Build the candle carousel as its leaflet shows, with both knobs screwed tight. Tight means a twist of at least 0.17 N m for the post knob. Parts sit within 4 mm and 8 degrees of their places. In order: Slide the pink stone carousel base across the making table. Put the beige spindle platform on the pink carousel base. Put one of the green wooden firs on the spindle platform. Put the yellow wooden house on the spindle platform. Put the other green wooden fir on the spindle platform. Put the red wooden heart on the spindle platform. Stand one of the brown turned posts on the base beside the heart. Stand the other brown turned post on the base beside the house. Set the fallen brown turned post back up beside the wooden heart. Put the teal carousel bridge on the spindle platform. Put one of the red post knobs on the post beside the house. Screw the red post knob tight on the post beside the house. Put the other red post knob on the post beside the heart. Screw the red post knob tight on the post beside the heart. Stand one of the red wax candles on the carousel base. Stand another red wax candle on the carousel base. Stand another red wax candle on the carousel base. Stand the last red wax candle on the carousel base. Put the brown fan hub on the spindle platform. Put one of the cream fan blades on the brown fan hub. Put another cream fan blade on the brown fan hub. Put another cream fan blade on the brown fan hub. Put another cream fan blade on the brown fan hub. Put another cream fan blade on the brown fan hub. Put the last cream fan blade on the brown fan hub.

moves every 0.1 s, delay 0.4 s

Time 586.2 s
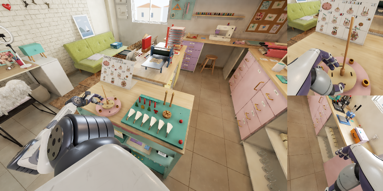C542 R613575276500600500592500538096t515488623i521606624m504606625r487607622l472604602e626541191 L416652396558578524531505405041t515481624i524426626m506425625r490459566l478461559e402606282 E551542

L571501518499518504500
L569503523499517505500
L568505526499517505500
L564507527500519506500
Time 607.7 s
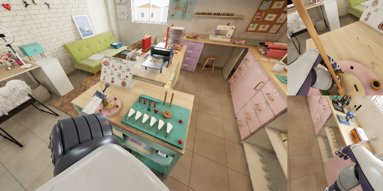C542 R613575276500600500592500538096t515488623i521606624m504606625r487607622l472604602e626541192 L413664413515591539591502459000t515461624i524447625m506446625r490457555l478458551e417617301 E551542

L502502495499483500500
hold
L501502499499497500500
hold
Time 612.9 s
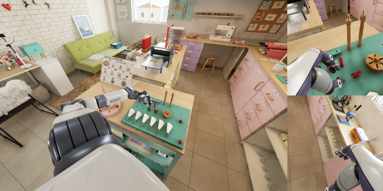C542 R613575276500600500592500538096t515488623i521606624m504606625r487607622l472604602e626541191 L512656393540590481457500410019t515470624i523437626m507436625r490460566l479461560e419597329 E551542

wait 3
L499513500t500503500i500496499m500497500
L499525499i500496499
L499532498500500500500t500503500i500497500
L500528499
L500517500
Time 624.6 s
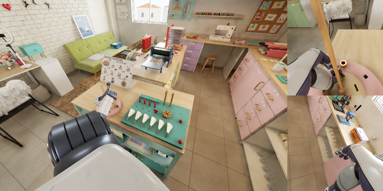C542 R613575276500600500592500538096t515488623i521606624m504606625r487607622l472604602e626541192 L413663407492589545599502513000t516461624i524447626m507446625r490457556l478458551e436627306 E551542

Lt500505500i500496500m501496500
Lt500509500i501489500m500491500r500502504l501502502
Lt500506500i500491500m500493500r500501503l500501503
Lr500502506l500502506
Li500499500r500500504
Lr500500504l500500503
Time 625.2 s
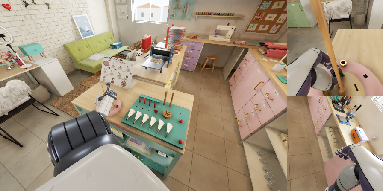C542 R613575276500600500592500538096t515488623i521606624m504606625r487607622l472604602e626541191 L413664407493589545599502512006t516464624i523444626m507443625r490457556l478458551e436627306 E551542

Lr500500502l501500502
L499500500t499500500m499500500r500500502
L498500500
L498492500r500501501l500500501
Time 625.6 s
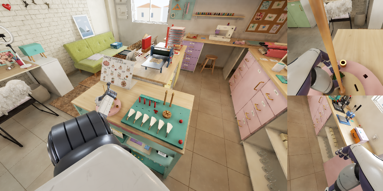C542 R613575276500600500592500538096t515488623i521606624m504606625r487607622l472604602e626541191 L413664407493589545599502513019t516470624i524436626m507436625r490459562l478461557e436627306 E551542

L498481500r500501501
L500473496
L502472490r500500501e492498496
L510471480499503500500r500500501e490501485
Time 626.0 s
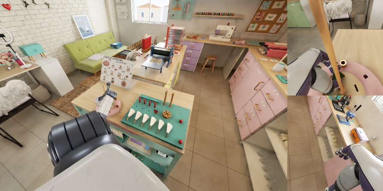C542 R613575276500600500592500538096t515488623i521606624m504606625r487607622l472604602e626541191 L412664407493589545599502512019t515470624i524436626m506436625r490459564l479461559e436627306 E551542

L519469472500509500500e489503476
L533469465500520500500e485505463
L544472464500531499500e480501456
L553478467499538499500e478497458
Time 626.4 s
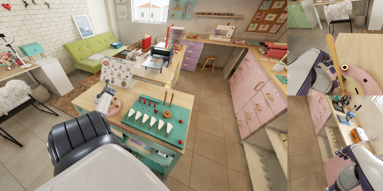C542 R613575276500600500592500538096t515488623i521606624m504606625r487607622l472604602e626541191 L412654405492589545599502512019t515470624i524436626m506436625r490459565l478461560e434627305 E551542

L558483472499540500500e479493464
L563490477499540500500e481492474
L565494482499538499500e484491484
L567498486499536499500e487492495
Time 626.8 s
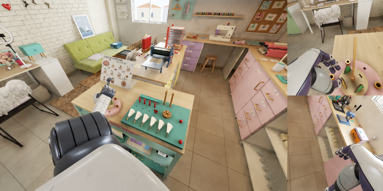C542 R613575276500600500592500538096t515488623i521606624m504606625r487607622l472604602e626541191 L425642393504589546599502488019t515470624i524436626m506436625r490460566l478461560e428628292 E551542

L568500488500535499500e489492504
L568504491500534499500e491492512
L568506494500534499500
L570509499499535499500
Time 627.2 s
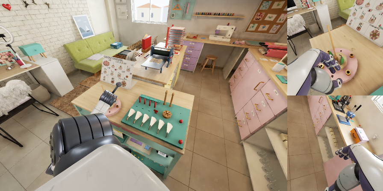C542 R613575276500600500592500538096t515488623i521606624m504606625r487607622l472604602e626541192 L450637383526590536579502439019t515470624i524436626m506436625r490460566l478461560e421625281 E551542

L571512503499536499500
L570514508500538499500
L568518511500540500500
L564521515500539500500
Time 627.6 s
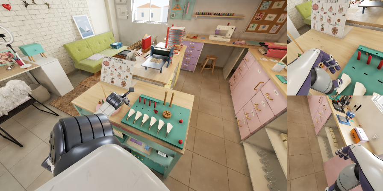C542 R613575276500600500592500538096t515488623i521606624m504606625r487607622l472604602e626541192 L477638379540590520543502410019t515470624i524436626m506436625r490460566l478461560e417622286 E551542

L559523518500535499500
L546522518500525499500
L530520516500512499500
L515513509
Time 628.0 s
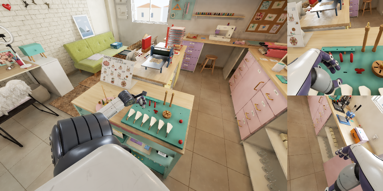C542 R613576276500600500592500538096t515488623i521606624m504606625r487607622l472604602e626541192 L505644380544590497492500400019t515470624i524436626m506436625r490460566l478461560e419617305 E551542

L506506504501501499500
hold
L499500501500500500500
hold
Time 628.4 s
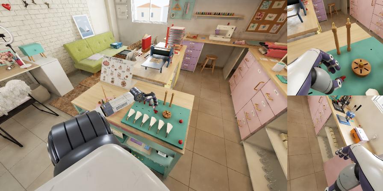C542 R613576276500600500592500538096t515488623i521606624m504606625r487607622l472604602e625541191 L524653385540590481458500409019t515470624i524436626m506436625r490460566l478461560e428612322 E551542

hold
hold
hold
L500499500
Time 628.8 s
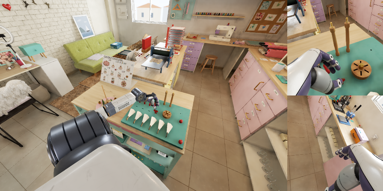C542 R613575276500600500592500538096t515488623i521606624m504606625r487607622l472604602e626541192 L525654387540590481457500410019t515470624i524436626m506436625r490460566l478461560e430613323 E551542

hold
hold
hold
L500508500t500504500i500497500m500497500
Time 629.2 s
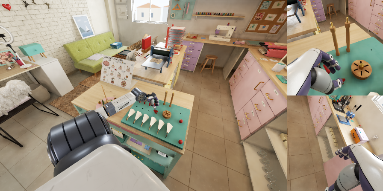C542 R613576276500600500592500538096t515488623i521606624m504606625r487607622l472604602e626541191 L525654387540590481457500410019t515470624i524436626m506436625r490460566l478461560e430613323 E551542

L500517499
L500524499
L500525499
L500523500
L500519501
L500512500
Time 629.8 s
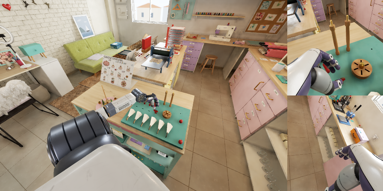C542 R613576276500600500592500538096t515488623i521606624m504606625r487607622l472604602e626541191 L525657387540590481457500410024t515473624i524434626m506434625r490460566l478461560e430614322 E551542

hold
hold
hold
Lt500495500i500506500m500505500
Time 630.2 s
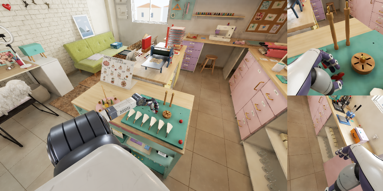C542 R613576276500600500592500538096t515488623i521606624m504606625r487607622l472604602e626541191 L525666387540590481457500410026t515474624i524433626m506433625r490460566l478461560e432617320 E551542

hold
Lt500495500i500507500m500505500
Lt500496500i500507499m500505500
Lt500496500i500507499m500505500
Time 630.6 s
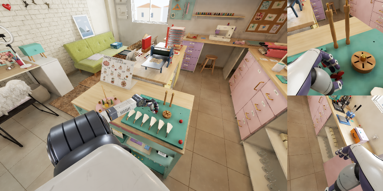C542 R613576276500600500592500538096t515488623i521606624m504606625r487607622l472604602e626541191 L525667387540590481457500410025t515474624i524433626m506433625r490460566l478461560e433617320 E551542

Lt500496500i500506500m500505500
Lt500496500i500504500m500505500
Lt500496500i499504500m500505500
Lt500495500m500505500
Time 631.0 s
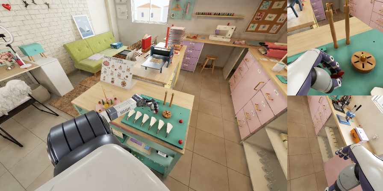C542 R613576276500600500592500538096t515488623i521606624m504606625r487607622l472604602e626541191 L525667387540590481457500410011t515467624i524443625m506440625r490460566l478461560e433617320 E551542

Lt500497499i499502499m500501499
Lt501491497i499504498m500502498r500500498l501500498
Lt502486494i498507497m500505496r500500497
Lr500500497l501500497
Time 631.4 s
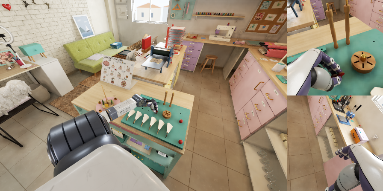C542 R613576276500600500592500538096t515488623i521606624m504606625r487607622l472604602e626541191 L525667387540590481457500410002t515464625i524447626m506446626r490460566l478461560e433617320 E551542

Li498509497m499507497r500500497
L500496500r500500497l500500498
L500490500t501487496i498508497r500500497l500500498
L499483502m500505497r500500497l500500498
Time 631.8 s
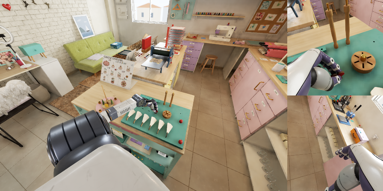C542 R613576276500600500592500538096t515488623i521606624m504606625r487607622l472604602e626541191 L525667387540590481457500410000t515462624i524448625m506447625r490460564l479461558e433617320 E551542

L496478505
L489474509r500499497l500499498
L480470514
L469465520
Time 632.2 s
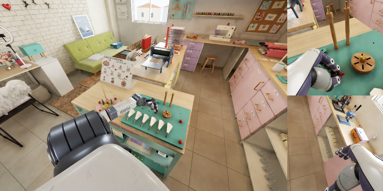C542 R613576276500600500592500538096t515488623i521606624m504606625r487607622l472604602e626541191 L525665387540590481457500410000t515463624i524449625m506447625r490460560l479461555e432617320 E551542

L461462524r499499499l500499498
L453463527500499500500
L448465530500498500500
L444470532500496500500r500499499
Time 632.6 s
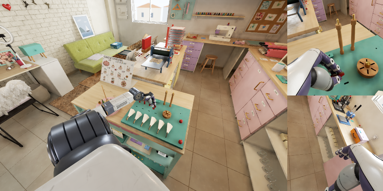C542 R613576276500600500592500538096t515488623i521606624m504606625r487607622l472604602e625541191 L520654391540590481457500410000t514462624i523449625m506447625r490459557l479460553e428611323 E551542

L441474533501495500500
L438481531501493500500
L436487528500492500500
L435492525500492500500
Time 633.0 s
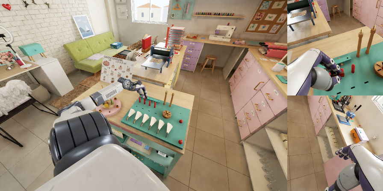C542 R613576276500600500592500538096t515488623i521606624m504606625r487607622l472604602e626541191 L501639402541590482459501409000t514462624i523449625m506447625r490458557l478459551e418600326 E551542

L435495524500492500500
L434498523501491500500
L434502521501491500500e496495499
L432508518501490500500e496495500
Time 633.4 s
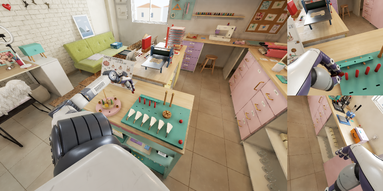C542 R613576276500600500592500538096t515488623i521606624m504606625r487607622l472604602e626541191 L475632414543589487468501405000t514462624i523449625m506447625r490458556l478459551e413596323 E551542

L432514515501490500500
L435523509501488501500
L444531503501487501500
L457539494501486501500
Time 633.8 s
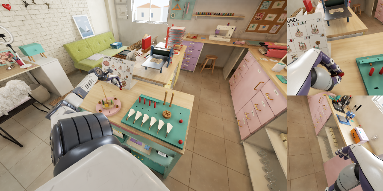C542 R613576276500600500592500538096t515488623i521606624m504606625r487607622l472604602e626541191 L448631423545589493480502402000t514462624i523449625m506447625r490458556l478459551e411595322 E551542

L472544484501486500500
L487541479501489500500
L499532481501494500500
L504521487
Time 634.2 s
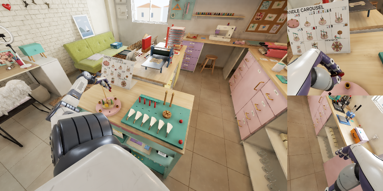C542 R613575276500600500592500538096t515488623i521606624m504606625r487607622l472604602e626541191 L424641426545589501496503400000t514462624i523449625m506447625r490458556l478459551e411596322 E551542

L504510494
L502503499
hold
hold
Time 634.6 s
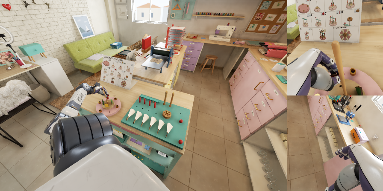C542 R613575276500600500592500538096t515488623i521606624m504606625r487607622l472604602e626541192 L419656419545589508509505400000t514462624i523449625m506447625r490458556l478459551e411604312 E551542

L500503499497495499500
L500505499494491497500
L501504499495493498500t502486495m500505498
L501502500498497499500
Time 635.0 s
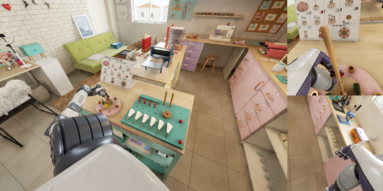C542 R613575276500600500592500538096t515488623i521606624m504606625r487607622l472604602e626541191 L420658418545589508509505400000t514462624i523449625m506447625r490458556l478459551e411606310 E551542

hold
hold
hold
L500500499
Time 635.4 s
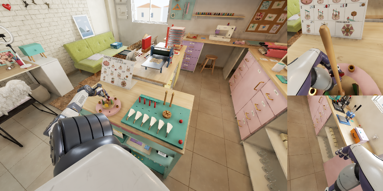C542 R613575276500600500592500538096t515488623i521606624m504606625r487607622l472604602e626541191 L420659418546588507517499401000t514462624i523449625m506447625r490458556l478459551e411606310 E551542

L500501499500499500500e497497499
L500502499e497498498
L500503500
L500504500
L500505500
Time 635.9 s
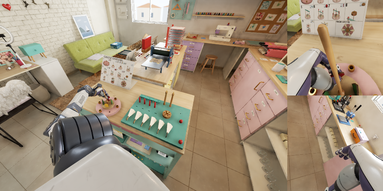C542 R613575276500600500592500538096t515488623i521606624m504606625r487607622l472604602e626541191 L420659418546588507517499402000t514462624i523449625m507447625r490458556l478459551e411606310 E551542

L500505500
L500500500
hold
hold
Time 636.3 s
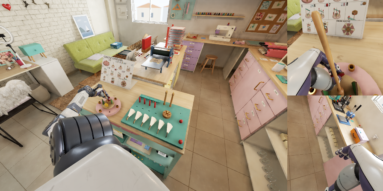C542 R613575276500600500592500538096t515488623i521606624m504606625r487607622l472604602e626541191 L420660418546588508518499402000t515462624i523449625m507447625r490458556l478459551e410605310 E551542

hold
hold
hold
L500499500
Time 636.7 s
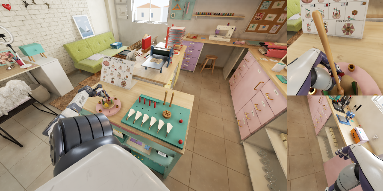C542 R613575276500600500592500538096t515488623i521606624m504606625r487607622l472604602e626541191 L420660418546588507518499402000t515462624i523449625m507446625r490458556l478459551e410605310 E551542

hold
L500498500
L500499500
hold
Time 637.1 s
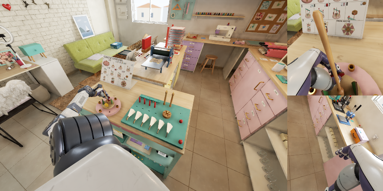C542 R613575276500600500592500538096t515488623i521606624m504606625r487607622l472604602e626541192 L420660418546588507518499402000t515462624i523449625m507446625r490458556l478459551e410605310 E551542

hold
hold
L500500501500499500500
L499500501501497501500
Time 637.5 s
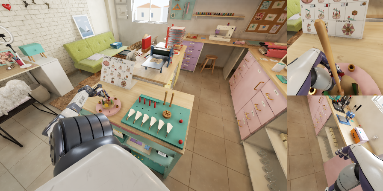C542 R613575276500600500592500538096t515488623i521606624m504606625r487607622l472604602e626541191 L420660418546588507518499402000t515462624i523449625m507446625r490458556l478459551e410605310 E551542

L499501501501497501500
L500504500
L500505500t503487495i499507497m499506497
L500507499
L500506499
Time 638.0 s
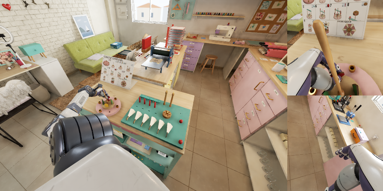C542 R613575276500600500592500538096t515488623i521606624m504606625r487607622l472604602e626541191 L420660418545589509520500402000t515462624i523449625m507446625r490458556l478459551e410605309 E551542

L500506500i498506498
L500504500
hold
L500500500
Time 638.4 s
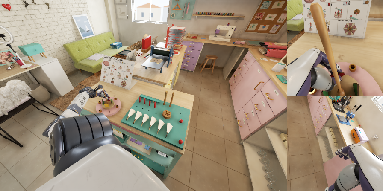C542 R613575276500600500592500538096t515488623i521606624m504606625r487607622l472604602e626541191 L420662418545589510521500402000t515462624i525449625m506446625r490458556l478459551e411606309 E551542

hold
hold
hold
hold
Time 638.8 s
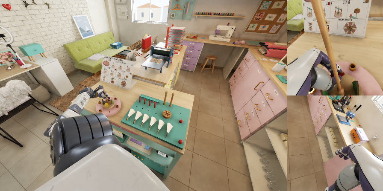C542 R613575276500600500592500538096t515488623i521606624m504606625r487607622l472604602e626541192 L420663418545589510521500402000t515462624i524448626m506446625r490458556l478459551e411607310 E551542

hold
L498500498500493500500
L497500497500487500500
L496500496500484500500
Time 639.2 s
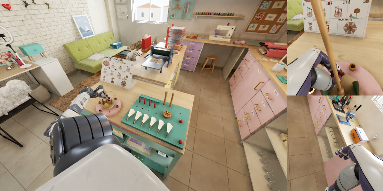C542 R613575276500600500592500538096t515488623i521606624m504606625r487607622l472604602e626541191 L420663418545589510521500402000t515462624i524448626m506446625r490458556l478459551e411606310 E551542

L497500497500486500500
L498500498500490500500
hold
hold
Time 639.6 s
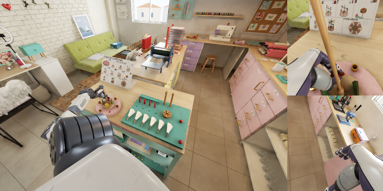C542 R613575276500600500592500538096t515488623i521606624m504606625r487607622l472604602e626541191 L419662418544589515532500405000t515462624i524448626m506446625r490458556l478459551e410607307 E551542

L500501500
hold
hold
hold
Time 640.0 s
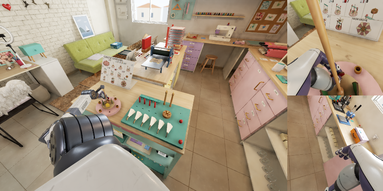C542 R613575276500600500592500538096t515488623i521606624m504606625r487607622l472604602e626541191 L418662417542589520543500410000t515462624i524448626m506446625r490458556l478459551e409608304 E551542

Lt501494499i499504499m500503499
Lt500499500i500501500m500501500
Lt500502500i500498500m500498500
Lt500504500i501493501m500496500
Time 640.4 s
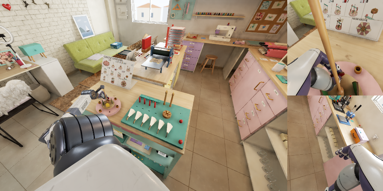C542 R613575276500600500592500538096t515488623i521606624m504606625r487607622l472604602e626541192 L418662417542589520543500410000t515462624i524448626m506446625r490458556l478459551e410608304 E551542

Lt500508499i500488500m500491499r500501502l500501501
Lt500508500i499487500m500492500r500503503l501502505
Lt500503500i499494499r500501506
Lr500501504
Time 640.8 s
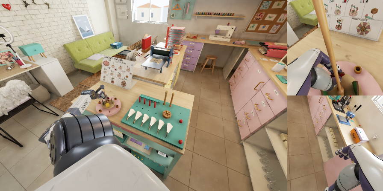C542 R613575276500600500592500538096t515488623i521606624m504606625r487607622l472604602e626541191 L418662417542589520543500409003t515464624i525447626m507444625r490458556l478459551e410608304 E551542

L500500501l500500502
L499500502i500501500r500500502l500500502
L499494502r500500502
L499483501r500500502l500500502
